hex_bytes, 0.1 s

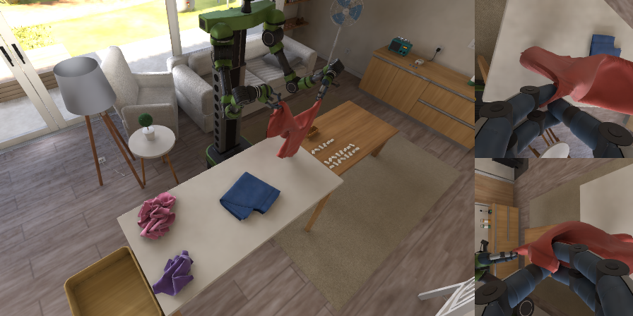R 261 789 1093, 77 62 14, -49 73 -48, 0, tips 0 -6 145, 12 5 148, -12 3 146. L 576 935 1373, -32 84 -44, -50 -54 -68, 0, tips 0 2 144, 12 -5 148, -12 3 144. Base. Camera 2140, 4 75 66, 100 -5 0

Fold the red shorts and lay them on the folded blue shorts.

7F67607E1805786856FFF8008008008008008008008008007E17DA8748207FF801FF4800800800800800800800800800800800800
